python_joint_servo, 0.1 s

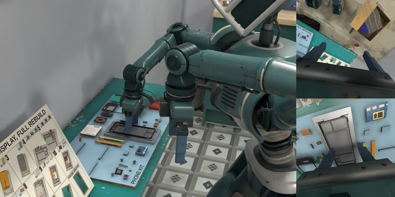R joints 77 65 -96 117 -104 76 -106, 381 -278 834, 0 0 -100, 35 94 0, 67. L joints -6 123 27 128 -53 84 -134, 306 282 1099, 0 0 -100, 0 100 0, 110. Torso joints 380. Base. Camera 456 1147 1625, -8 -90 -43, -100 7 4
right.servo_j([1.337, 1.135, -1.683, 2.042, -1.813, 1.329, -1.844])
right.gripper.move(0.067)
left.servo_j([-0.102, 2.142, 0.464, 2.238, -0.926, 1.460, -2.345])
left.gripper.move(0.110)
torso.move(0.380)
base.move(0.000, 0.000, 0.000)

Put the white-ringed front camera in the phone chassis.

right.servo_j([1.355, 0.993, -1.677, 2.026, -1.809, 1.365, -1.723])
right.gripper.move(0.032)
